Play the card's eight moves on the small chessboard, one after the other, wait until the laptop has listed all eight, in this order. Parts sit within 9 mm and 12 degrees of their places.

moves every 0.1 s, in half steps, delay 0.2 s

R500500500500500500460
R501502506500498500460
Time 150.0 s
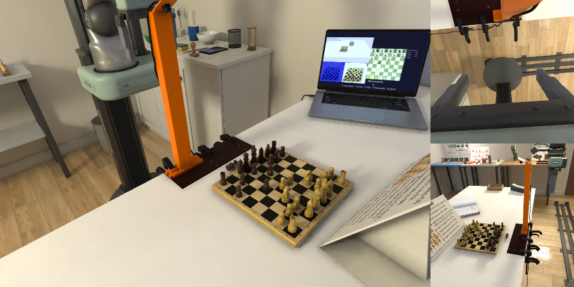C532 R461539417500600500423500436110e418430480

R500506516500496500460
R501514533502492500460
R504524552501486502460
R518532566501476502488
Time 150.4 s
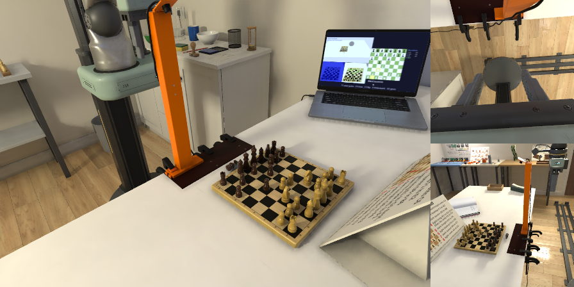C532 R461541423500600501427500432022e417430481

R533538571503466503500
R554540552505460505500
R575536522505456505500
R586530491503456505500
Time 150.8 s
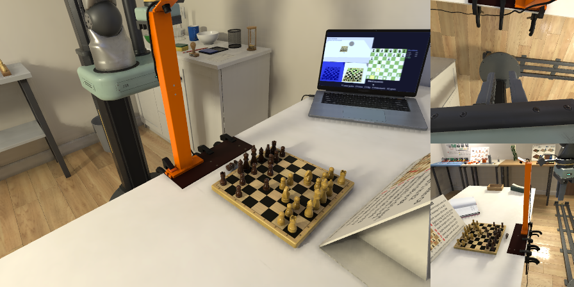C532 R468548435497600502444500417021e421430481

R585524470503458505500
R584520456503462505500
R580518447501466504500
R575520443499466504500
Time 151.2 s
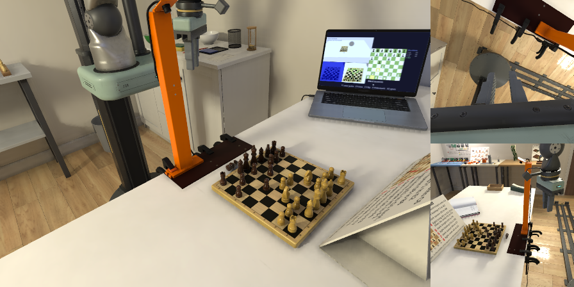C532 R487554430492600503474500404021e436437469

R571526443499464504500
R566532446499464504500
R556534453499466504500
R538530468499474504500
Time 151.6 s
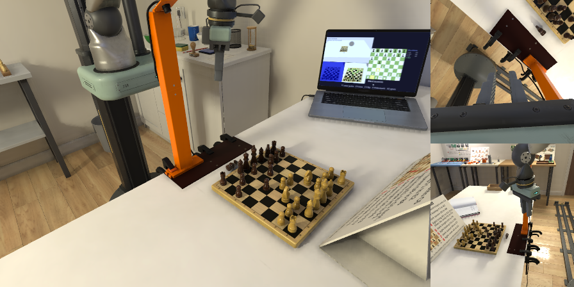C532 R505561416487599500504500400021e450447457

R523524483500482502500
R510514492500490500500
hold
R500502500
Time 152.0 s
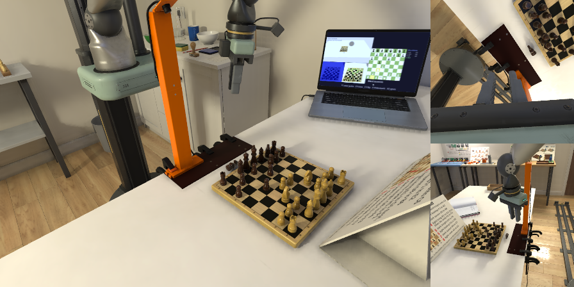C532 R509565413485599498516501401021e456454452

R500500500498500500500
R500500500
hold
R498504500
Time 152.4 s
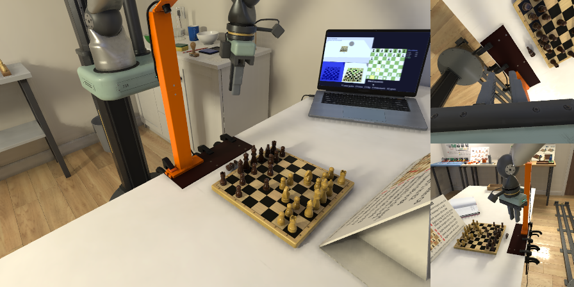C532 R509565412485599497516500401021e456454453

R497516493499496504500
R495534485498490510500e531524499
R491554475494486515500e552538506
R487570468491480522500e566552509
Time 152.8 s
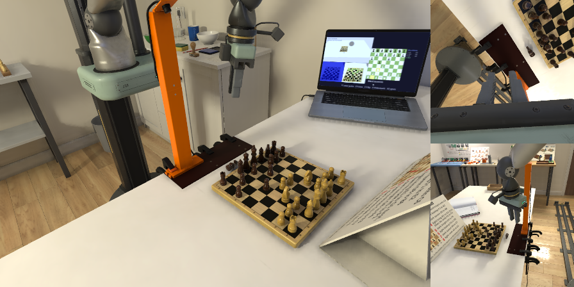C532 R508571410481598495521500402021e459456452

R481578459487474528500e577566514
R480578452484468531500e582574525
R481568450482464535500e582580537
R487554450482464535500e577582549
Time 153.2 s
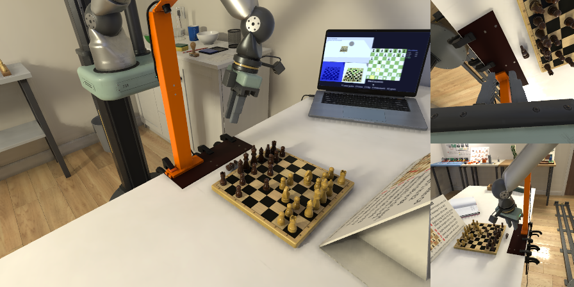C532 R504588401462590480542497409021e475470455

R493538451480464534500e568580553
R500522457481466530500e556570552
R506510464484472525500e542558549
R510502476488480518500e528542537
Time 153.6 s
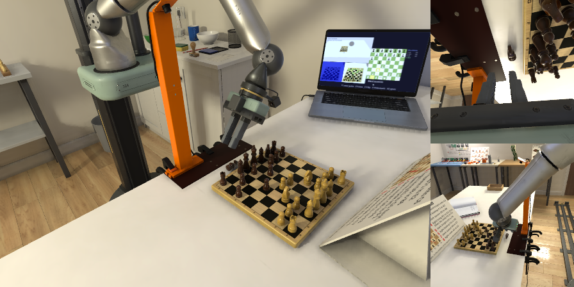C532 R503595390450575457564499424021e490487466

R505500487491488510500
hold
hold
hold
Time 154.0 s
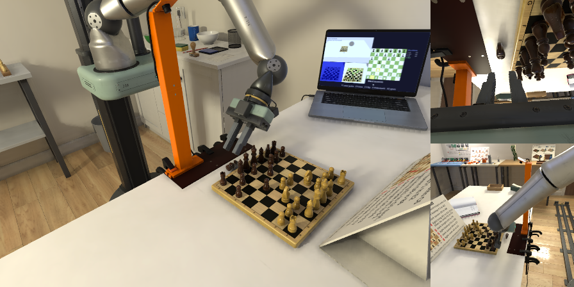C532 R504595388449569450570500429021e494493471

R501512502500498500500
R501526502500496500500
R502534500
R502532500
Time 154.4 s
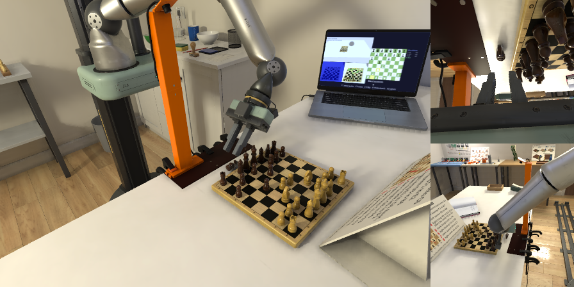C532 R505599388450569449571500430021e495495471

R500528500
R500524500
R500516500
R500510500500498500497
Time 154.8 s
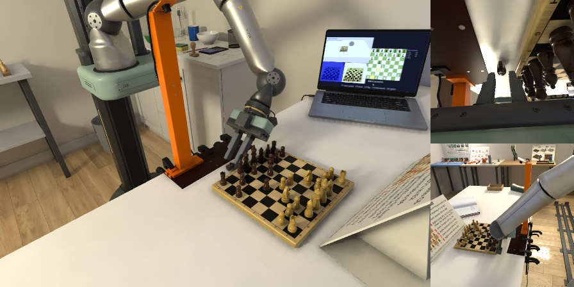C532 R505605388450569449571500430021e496500470

R500506500
R500504500500500500497
R500502500
R500502500500500500497
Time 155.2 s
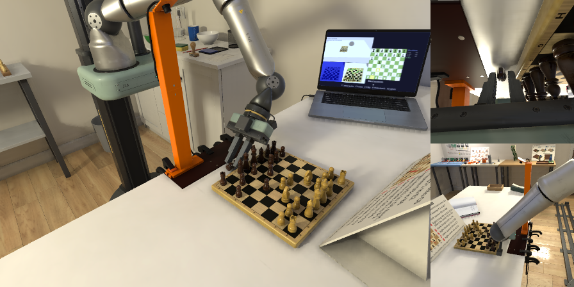C532 R505606388450569448572500430015e496501470

hold
R500500500500500500497
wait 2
R500492500
R500478500
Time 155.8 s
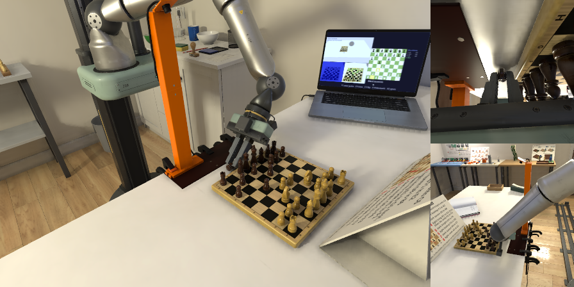C532 R505606388450569448572500430013e496501470

R500458498497506495500
R503442497490514489500
R506434491482526481500
R509436488472540471500
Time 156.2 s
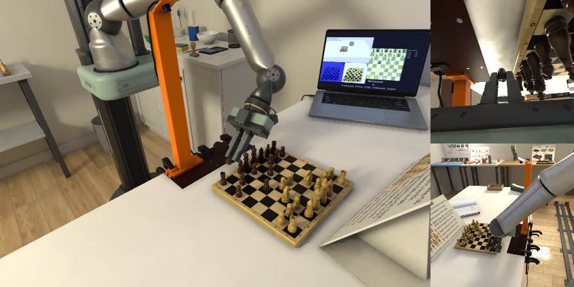C532 R505596388450570448566492425013e495495471

R510448484465550463500
R512466482462554460500
R513484480462554460500e511522515
R512496482462554460500e514532511
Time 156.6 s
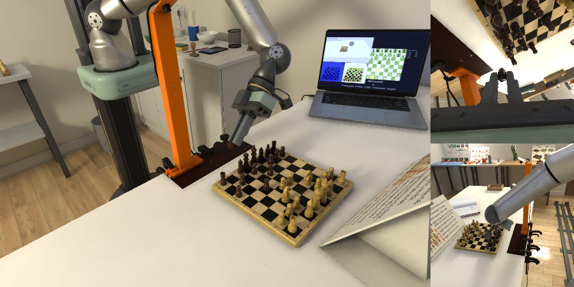C532 R508586384450570449526456414013e494491474

R512500482460556460500
R512500482460556460500
R512500482461554458500
R513500480461554458500
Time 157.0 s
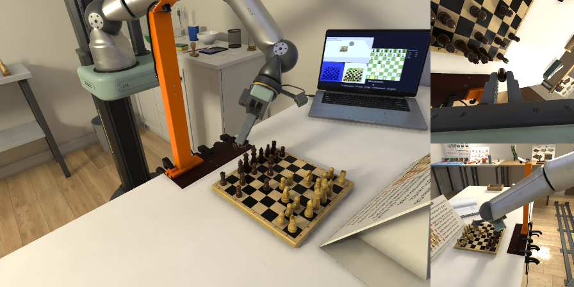C532 R510585380450570449473432432013e497499476

R513500480462556458500
R512500482462556460500
R510500482462556460500
R512500482462556458500
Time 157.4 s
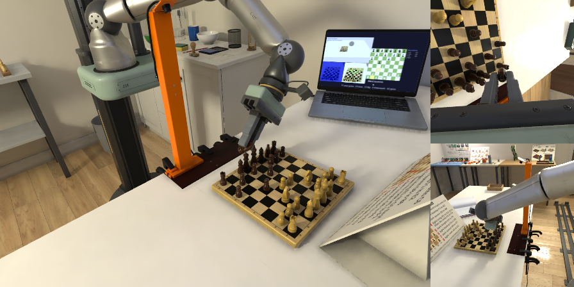C532 R513585376451571449430433475013e498505475

R513500480461556458500
R512502482460556460500
R510510482462556460500
R511518480462554460500
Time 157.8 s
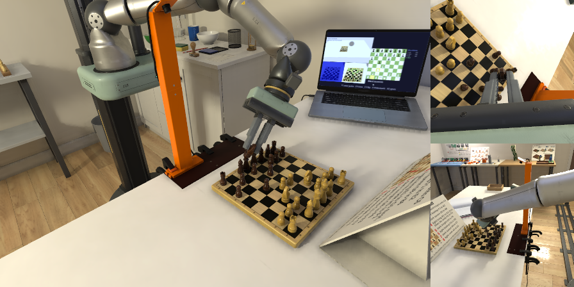C532 R516586372451571449413459527013e499512474

R510532482465552463500
R511542486469546466500
R507536489477532476500
R503524495487518485500
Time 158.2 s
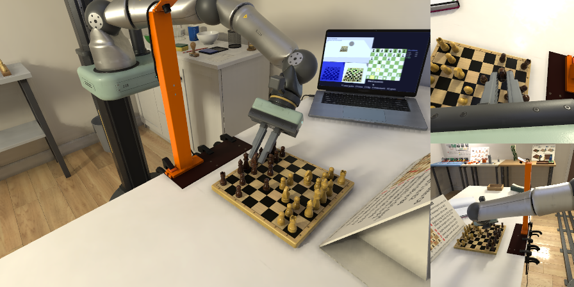C532 R518593368451572450424494565013e499522469

R503512497494508492500
R502504499499502498500
hold
hold
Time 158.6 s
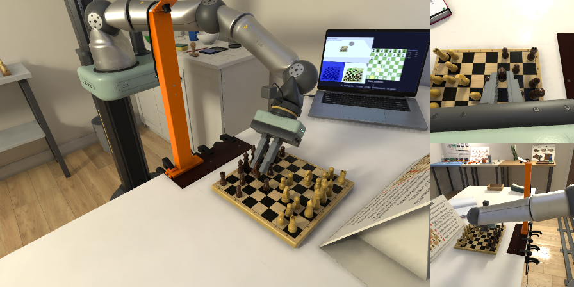C532 R519595368452572450428500569013e498525468

R500512500
R498522500
R498524500
R500522500
R500518500
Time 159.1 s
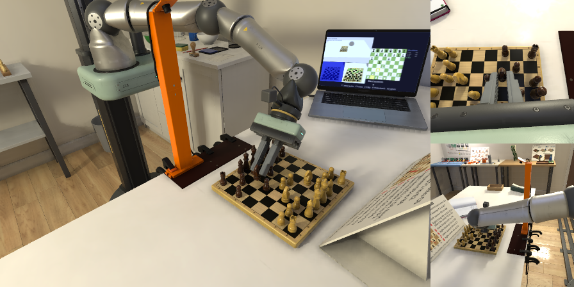C532 R518599368452572450428500569013e498527467

R500512500e500516500
hold
R500504500500500500504
hold
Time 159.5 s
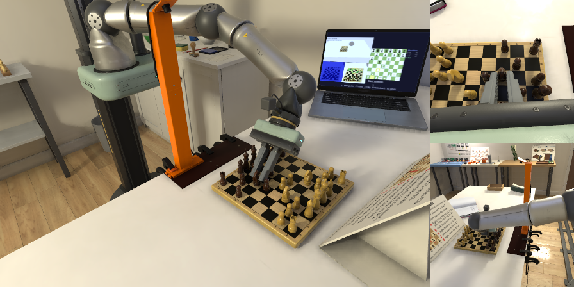C532 R519602368452572450428500569013e498530467

hold
hold
hold
hold
R500490500
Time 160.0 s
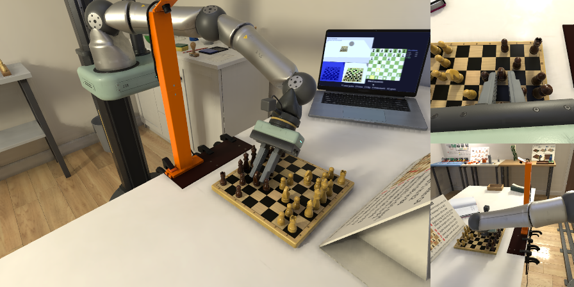C532 R519602367452572450428500569017e498530467

R500476500
R502458500
R504446499500496500500
R514448495502486499500
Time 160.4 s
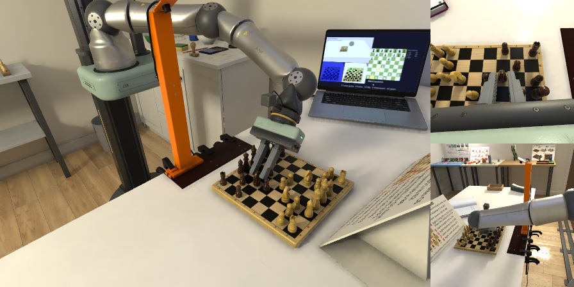C532 R519597367452572450428500569017e498527468

R522462493505476497500
R533482489507466496500
R540494487510458494500
R542498485510456494500
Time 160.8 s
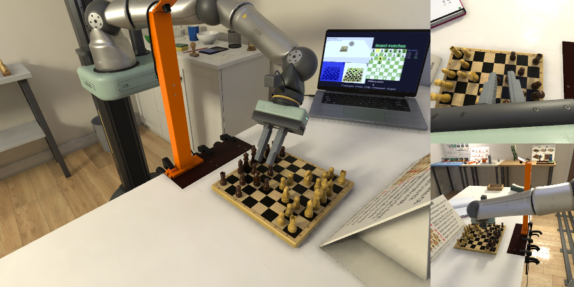C532 R525589365466576444414500552017e499518471

R542500485510456494500
R542502485511454496500
R542500485513454497500
R542500487513456499500
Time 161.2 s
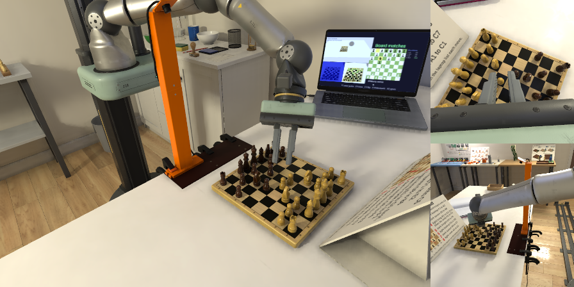C532 R533589363486580442403500523017e497509468

R542500485511456498500
R544500486513454499500
R542500487512456501503
R542500487512456501500
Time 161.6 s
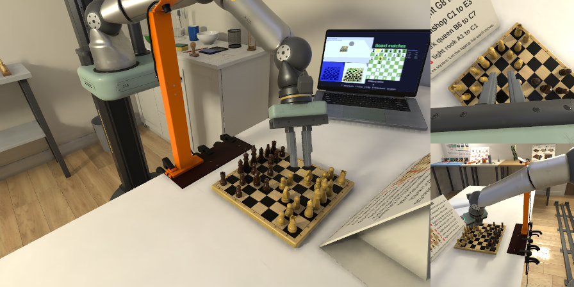C532 R544589359507586450401499484017e492503458

R542502487512456503497
R539500484510458502500
R535500490509462504500
R525500491507472504500
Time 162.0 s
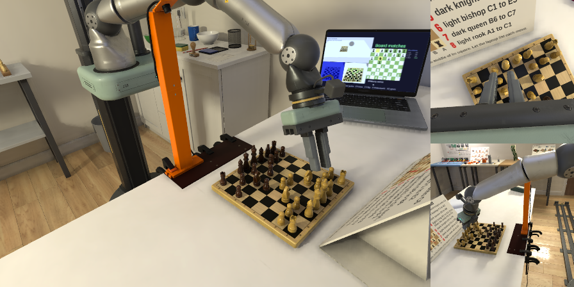C532 R552589357519590460410500457015e486505445

R514502495504484501500
R507500497
hold
hold
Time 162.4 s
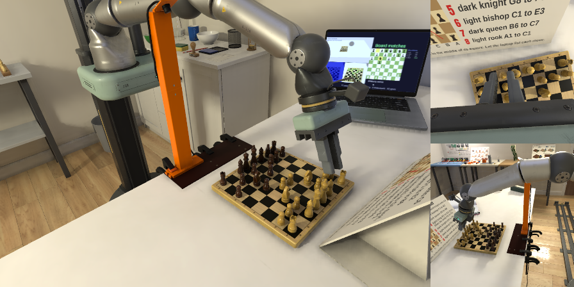C532 R556589355522591466417500444015e483511439

hold
R500510500
R500524500
R498528500
R500526500
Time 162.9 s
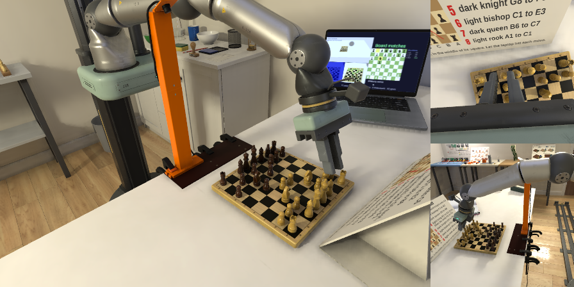C532 R556591355523591466417500444015e483512439

R500524500
R500520500
R500514500
R500510500500498500497
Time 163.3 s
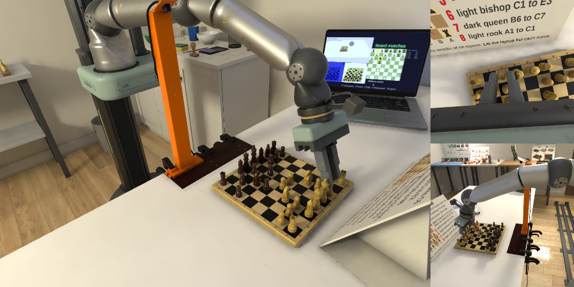C532 R556596355523591466417500444015e483516438

R500506500
R500502500500500500497
R500502500
hold
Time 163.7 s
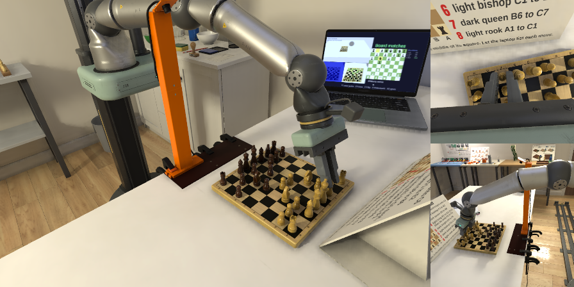C532 R556598355523591466417500444011e483517438

hold
R500492500
R500478500
R500456500
R498442500500504500500
